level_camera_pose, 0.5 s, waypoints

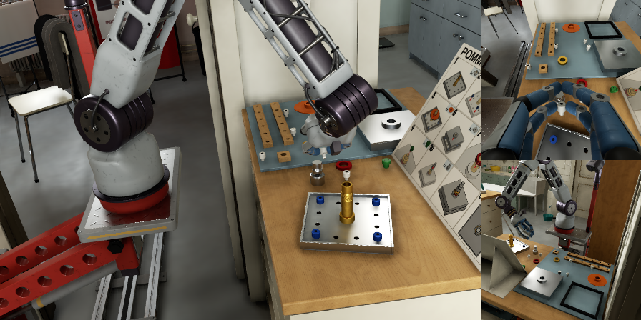R 123 474 902, -6 65 76, 100 0 8, 0, tips 18 -5 146, 18 8 146, -18 15 147, -18 -13 147. Base. Camera 600, -5 48 87, 99 11 0
R531619476494565576600500508000t500500500i500500500m500500500r500500500 B500500500

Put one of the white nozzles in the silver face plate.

R529617440492536593600501509000t500503498i500497499m500493498r500507497
